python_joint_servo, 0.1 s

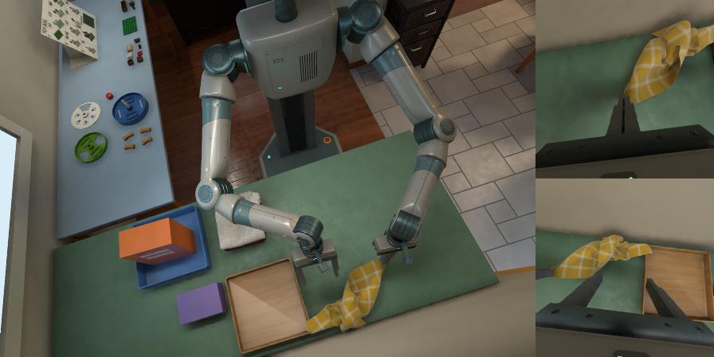R joints 67 23 -67 85 47 -87 54, 775 -116 180, 42 0 -91, 1 -100 0, 100. L joints 62 23 -66 72 58 -76 42, 770 131 77, 25 -14 -96, -3 -99 14, 2. Torso joints 776. Base. Camera 843 -139 1244, -40 -6 -91, 23 96 -16
right.servo_j([1.170, 0.393, -1.163, 1.487, 0.815, -1.513, 0.944])
right.gripper.move(0.100)
left.servo_j([1.078, 0.394, -1.154, 1.250, 1.006, -1.329, 0.741])
left.gripper.move(0.002)
torso.move(0.776)
base.move(0.000, 0.000, 0.000)

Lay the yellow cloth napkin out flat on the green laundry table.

right.servo_j([1.170, 0.393, -1.163, 1.489, 0.815, -1.515, 0.945])
left.servo_j([1.077, 0.398, -1.151, 1.252, 1.015, -1.332, 0.733])
left.gripper.move(0.004)
